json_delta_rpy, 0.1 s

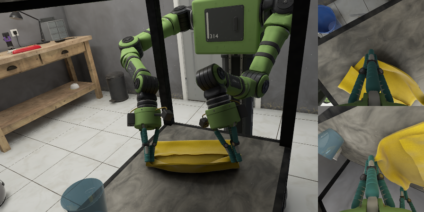R 668 -60 760, 59 29 -75, -74 -16 -65, 5. L 578 168 762, 32 40 -86, 95 -7 32, 5. Camera 1084 297 1172, -74 -52 -42, -52 84 -14

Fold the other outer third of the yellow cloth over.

{"right": {"position": {"x": -11.1, "y": -4.4, "z": 1.8}, "rotation": {"roll": 0.6, "pitch": 1.6, "yaw": 2.5}, "grip": 0.00}, "left": {"position": {"x": -11.2, "y": -3.0, "z": 0.9}, "rotation": {"roll": -0.6, "pitch": -1.6, "yaw": -1.0}, "grip": 0.00}}
